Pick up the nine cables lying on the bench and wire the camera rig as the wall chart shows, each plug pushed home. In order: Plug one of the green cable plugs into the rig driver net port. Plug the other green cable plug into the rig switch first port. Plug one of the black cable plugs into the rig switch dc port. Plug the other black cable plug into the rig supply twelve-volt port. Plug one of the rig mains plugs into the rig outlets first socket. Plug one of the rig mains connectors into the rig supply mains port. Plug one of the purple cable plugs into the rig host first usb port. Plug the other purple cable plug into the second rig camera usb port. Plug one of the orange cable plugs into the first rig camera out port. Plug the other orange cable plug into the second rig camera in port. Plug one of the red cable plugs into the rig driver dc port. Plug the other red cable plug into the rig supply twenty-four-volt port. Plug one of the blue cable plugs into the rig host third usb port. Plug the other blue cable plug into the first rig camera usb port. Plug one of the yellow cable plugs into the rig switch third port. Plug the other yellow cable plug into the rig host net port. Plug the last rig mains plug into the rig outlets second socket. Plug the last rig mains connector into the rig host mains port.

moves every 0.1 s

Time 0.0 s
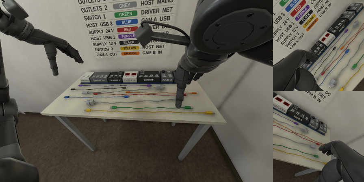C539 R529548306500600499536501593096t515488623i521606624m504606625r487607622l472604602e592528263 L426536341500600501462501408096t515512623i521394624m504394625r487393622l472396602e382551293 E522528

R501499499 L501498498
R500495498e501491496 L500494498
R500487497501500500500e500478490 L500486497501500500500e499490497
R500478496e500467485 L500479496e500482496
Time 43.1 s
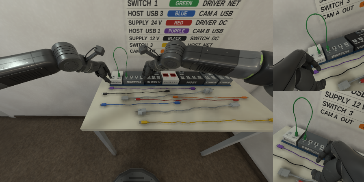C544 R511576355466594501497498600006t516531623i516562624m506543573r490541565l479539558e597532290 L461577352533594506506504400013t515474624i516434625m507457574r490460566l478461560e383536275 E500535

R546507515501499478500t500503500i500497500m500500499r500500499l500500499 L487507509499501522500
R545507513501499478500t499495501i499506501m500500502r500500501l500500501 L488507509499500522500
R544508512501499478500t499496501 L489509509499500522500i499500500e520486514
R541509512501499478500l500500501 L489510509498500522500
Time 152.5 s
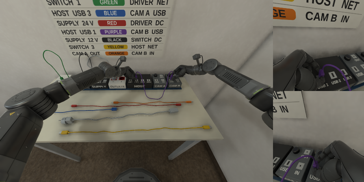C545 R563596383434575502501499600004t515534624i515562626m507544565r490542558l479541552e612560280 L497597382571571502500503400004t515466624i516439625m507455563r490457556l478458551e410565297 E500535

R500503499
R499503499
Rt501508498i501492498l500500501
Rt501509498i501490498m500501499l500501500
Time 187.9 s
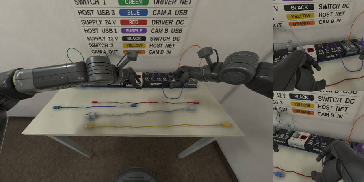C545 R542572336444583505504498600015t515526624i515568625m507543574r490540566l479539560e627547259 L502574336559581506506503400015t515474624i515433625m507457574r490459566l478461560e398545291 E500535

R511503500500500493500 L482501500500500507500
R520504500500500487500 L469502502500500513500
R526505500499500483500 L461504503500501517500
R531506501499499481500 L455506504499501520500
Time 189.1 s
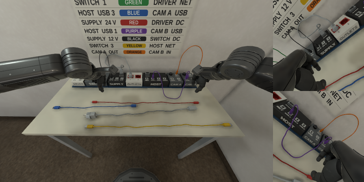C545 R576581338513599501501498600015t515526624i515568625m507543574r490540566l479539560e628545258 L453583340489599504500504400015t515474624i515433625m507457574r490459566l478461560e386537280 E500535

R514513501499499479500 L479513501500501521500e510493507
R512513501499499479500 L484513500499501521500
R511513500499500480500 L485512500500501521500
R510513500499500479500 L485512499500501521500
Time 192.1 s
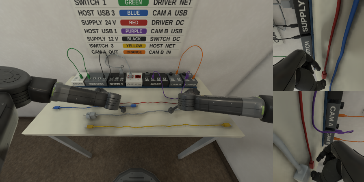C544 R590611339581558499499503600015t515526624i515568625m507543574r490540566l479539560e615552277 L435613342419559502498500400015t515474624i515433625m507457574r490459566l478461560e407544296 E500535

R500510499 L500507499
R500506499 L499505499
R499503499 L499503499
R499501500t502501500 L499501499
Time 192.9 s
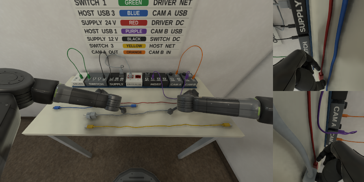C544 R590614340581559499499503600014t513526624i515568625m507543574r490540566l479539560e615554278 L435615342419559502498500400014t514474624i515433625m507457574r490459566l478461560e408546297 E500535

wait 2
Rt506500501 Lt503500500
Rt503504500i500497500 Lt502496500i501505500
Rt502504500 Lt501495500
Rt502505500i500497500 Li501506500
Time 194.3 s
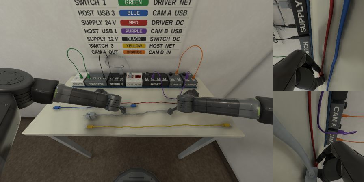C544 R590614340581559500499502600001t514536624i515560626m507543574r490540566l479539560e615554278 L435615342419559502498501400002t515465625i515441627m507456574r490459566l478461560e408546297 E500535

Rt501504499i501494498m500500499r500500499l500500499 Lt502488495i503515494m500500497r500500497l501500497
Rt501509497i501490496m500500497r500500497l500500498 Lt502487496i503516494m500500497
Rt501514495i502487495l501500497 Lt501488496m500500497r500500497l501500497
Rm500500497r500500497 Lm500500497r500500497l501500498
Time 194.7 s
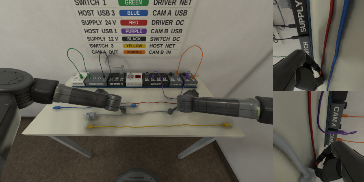C544 R590614340581559500499502600000t514536624i516559625m507543572r490540564l479539558e615554278 L435615342419559502498501400000t515464624i516442626m507456571r490460563l479461557e408546297 E500535

Rm500500497r500500497l501501497 Lm500500497l500500498
Rt502512496m500500497r500500497 Lm500500497r500500497l500500498
Rm500500497r500500497l500500498
Rm500500497r500500497l500500498 Lm500500497r500499497l500499498
hold
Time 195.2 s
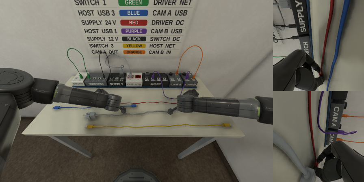C544 R590614340581559500499502600000t514537624i516559625m507544567r490540559l479539554e615554278 L435615342419559502498501400000t515464624i516442626m507456566r490459559l479460553e408546297 E500535

R500497499m500500497r500501498l500501498 L500499498m500500497r500499498l500499498
R500494499e499494501 L500495498
R499487500500500501500t502510497i502489496m500500497r500501498l500501498 L501489498499500499500m500499498r500499498l500499499
R498481500500500502500t501506498i501493498m500501498r500501498 L501482499499500498500t501492498i501512496m500499498l500499499
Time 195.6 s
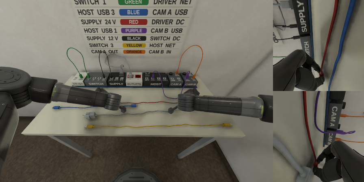C545 R590611340581559499499503600000t515537624i516559625m507544564r490541557l478541552e615552278 L435612341419559501498500400000t515464624i516443626m507455564r490458557l478459551e407545296 E500535

R496476499500501506500t501505499i501494499r500502499l500501499 L502477499500500494500t501495499i501508498m500499499r499499499e491484493
R496476498500501511500m500500501r499502501l500500501 L502476499500500489500m500500501r499499501l500500501
R495474499501500516500i501494498 L502474499500500484500i501507498m500501502
R495473500501500519500m500500502r500500501 L502473500500500480500r500500502
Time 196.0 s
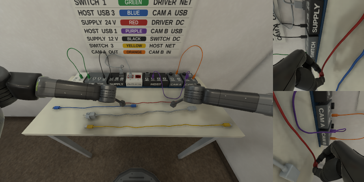C545 R588603340570571499499502600001t514536624i516559626m507544565r490542558l478541552e618548273 L436604341430571501498500400002t515466624i516443626m507456564r490457557l478459552e402540292 E500535

R492471500500500521500 L504471500500500479500
R490471500500500521500 L506472499500500479500
R489471500500500521500 L509471499500500479500
R489472500500500521500 L512470499500500479500e483492484
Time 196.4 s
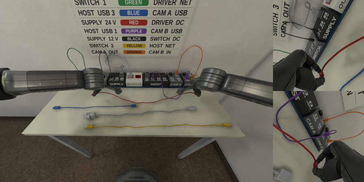C544 R584592340548588499498502600001t514536624i516559625m507545565r490542558l478541552e623546266 L440594342452588501498501400002t515466624i516443626m507456565r490458558l478459552e392537285 E500535

R488471499500501521500 L513469499500500479500
R488470499500501522500e507494487 L514469499500500479500
R488470499500500521500e506494488 L512471498499500479500
R488472500500500520500e505495490 L511473497499500479500
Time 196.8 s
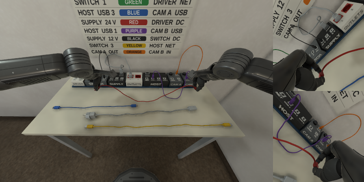C545 R578582340521598499498501600001t514536624i516559625m507545565r490542558l478541552e626543261 L447583341479598501498500400002t515466624i516443626m507456565r490458558l478459552e387534279 E500535

R489477500500500517500e503496493 L507478497500500482500
R492482500500500513500e502499496 L505483498500500487500
R495489499501500507500e501499497 L503490499500500493500t501493498m500500501l501501501
R498496499500500503500
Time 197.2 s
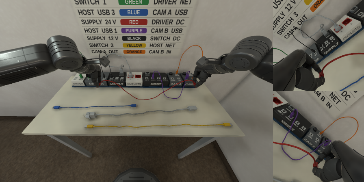C545 R575576340506600499498501600001t514536624i516559625m507545565r490542558l478541552e627543259 L450577341494600501498501400001t515466624i516443626m507456565r490458558l478459553e383535276 E500535

hold
hold
hold
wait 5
B500502500
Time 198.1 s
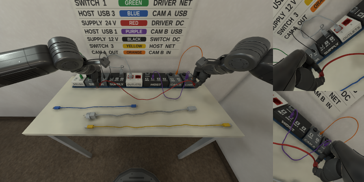C544 R575576341506600499498501600001t514536624i516559625m507545565r490542558l478541552e627543259 L450578341494600501498501400001t515466624i516443626m507456566r490458559l479460553e383535276 E500535

B500512500
B500528500
B500543499
L492500499 B500554499
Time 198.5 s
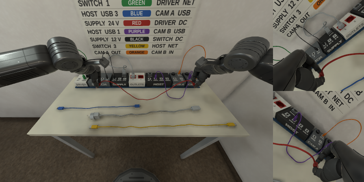C544 R574577341505600499498501600001t514536624i516559625m507545565r490542558l478541552e624543260 L448577341494600501498501400001t515466624i516443626m507456566r490458559l479460553e380535275 E500535

B501559499
B501558500
B500551499
R504500499 B500539499
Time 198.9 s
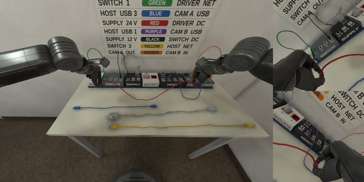C544 R576576341506600499498501600001t514536624i516559625m507545565r490542558l478541552e628543259 L450578341495600501498501400001t515466624i516443626m507456566r490458559l479460553e384535276 E500535

B500523499
hold
hold
hold
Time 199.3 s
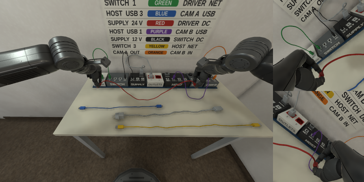C544 R576576340506600499498501600001t514536624i516559625m507545565r490542558l478541552e628543259 L451577341494600501498501400001t515466624i516443626m507456566r490458559l479460553e384535276 E500535

hold
hold
hold
hold
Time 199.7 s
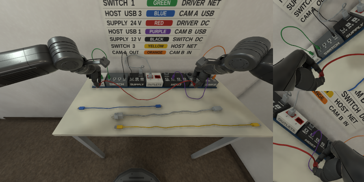C544 R575576341506600499498501600001t514536624i516559625m507545565r490542558l478541552e627543259 L450577341494600501498501400001t515466624i516443626m507456566r490458559l479460553e383535276 E500535

hold
hold
hold
hold
hold
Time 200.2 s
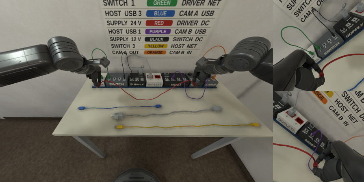C544 R575576341506600499498501600001t514536624i516559625m507545565r490542558l478541552e627543259 L450577341494600501498501400001t515466624i516443626m507456566r490458559l479460553e383535276 E500535

hold
R492499502501502502500 L496499502500500498500
R482499505502504505500 L492499505500499495500
R466499510503506509500 L486500511501499490500
R455498514503509512500 L482500515501499487500
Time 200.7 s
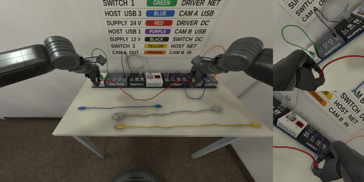C544 R569576343500600501503499600001t514536624i516559625m507545565r490542558l478541552e625543263 L447577343500600501499501400001t515466624i516443626m507456566r490458559l479460553e381537274 E500535

R448498515504511514500 L479501518501499485500
R448498514505511515500e480498528 L478502519501498484500
R448500515505511515500e478498528 L477502518501498484500
R447502516505511516500e474499530 L477501517501498484500
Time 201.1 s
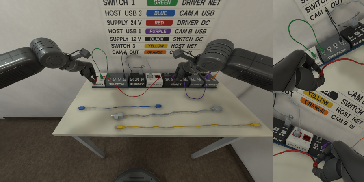C544 R549576349481598508518496598001t514536624i516559625m507545565r490542558l478541552e617542274 L440578351521598502501502400001t515466624i516443626m507456566r490458559l479460553e376543268 E500535

R448503517505511516500 L478500518502498484500
R449505516505511516500t502507498r500500501l501500501 L478502519501498484500
R450504516505512515500i501495499 L478502519501498484500
R449504515505512515500 L479502517501499485500
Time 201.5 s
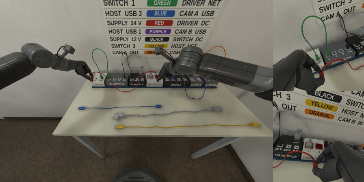C544 R528578356464591518534495594001t515536624i516559626m507545565r490542559l479541553e606544286 L433579358541591503504502400001t515466624i516443626m507456566r490458559l479460553e373547265 E500535

R448503514505511515500t501506498e464509527 L479501516502498484500
R448502515505511515500e462507525 L479501516502498485500
R453501519504510514500 L481502521501498486500
R462503524503509512500 L485503526501499489500
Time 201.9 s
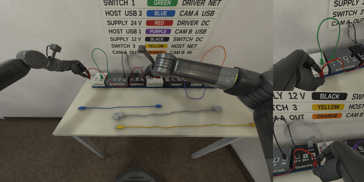C544 R508579363450582529548498588000t515537624i516560626m507545565r490542559l479541553e592547296 L425580366558581506507503400001t515466624i516443626m507456566r490458559l479460553e373552264 E500535

R477505533502506508500 L493504535501499493500
R491507540502503504500t501507498i501492497r500500499 L498504540501499497500t502492498e523503533
R500507543t501508498i501491497m500500499l500500499 L501505542e529502538
R503508540t501509497i501490497m500500498r500501498l500501498 L501506539t502491497i501508497r500500499l500499499e531503536
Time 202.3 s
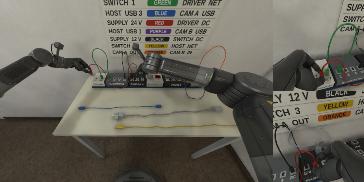C544 R502582378446577533552500585000t515537624i516559626m507545565r490542558l479541553e582551300 L423582381563577507507503400001t515465624i516443626m507456566r490458559l479460553e381554275 E500535

R502510529t501511497i501489497 L501511528500500500500t501490497i501510497m500499499e526506528
R501514517t501512496i501488496r499501498 L500514517t501489496i502511496m500499498r500499498
R501516506 L500516506t501488496i502513496l500499499
R502515500t501508497i501491497m500501499e499507500 L501515500t501492498i501509497m500500498
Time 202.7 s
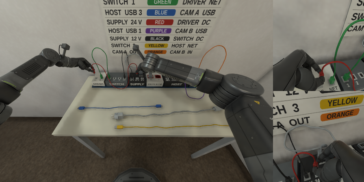C545 R501587386446577534552500585000t515537624i516559626m507545564r490543556l478542551e578554301 L423587389564577506507502400001t515465624i516443626m507455564r490457557l478458552e388556283 E500535

R502513498t501505498i501495498 L502513497t501494498i501506498m500501500
R502510499m500500501r500499501l500500501 L502509498m500501501r500501501l501501501
Rl500499501 L502505499t501493498
Rm499499502r500499502 Lm500500502
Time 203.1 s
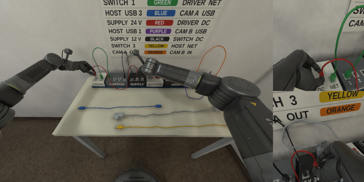C545 R502592386446577534552499585001t515536624i516559625m507545564r490542557l478541552e578556301 L423592389563577507507503400001t515465624i516443626m507456565r490458558l479459552e388558283 E500535

hold
hold
hold
hold
L501498498
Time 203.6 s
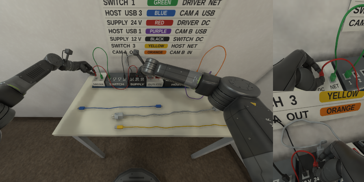C545 R502591386446577534552499585000t515536624i516559625m506544565r490542558l478541552e578556301 L423592389563577507507503400001t515465624i516442626m507456566r490458558l479459552e387558283 E500535

R502499499 L502497498
hold
hold
hold
R501500499 L501500499
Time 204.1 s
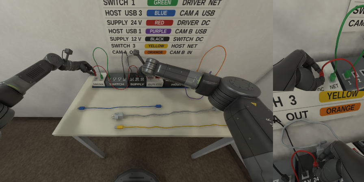C545 R502591386446577534552499585000t515536624i516559625m506544565r490542558l478541552e578556301 L423591389563577507507503400001t515465624i516442626m507456566r490458558l479459552e387558282 E500535

R501501500501500500500 L500502499
R501504500502500499500 L500504499501500500500
R501506500 L500504499
R500506499501500499500 L500505499
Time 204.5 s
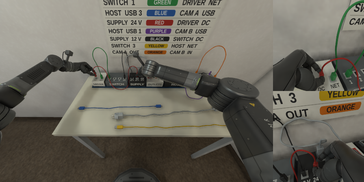C545 R502594387447577535552497585000t515536624i516559625m506544565r490542558l478541552e578557301 L423593389564577507507503400001t515465624i516442626m507456566r490458558l479459552e387559282 E500535

R501505499 L500504498
R501505499 L501504498
R501504499 L501503498
R500503499 L501503499
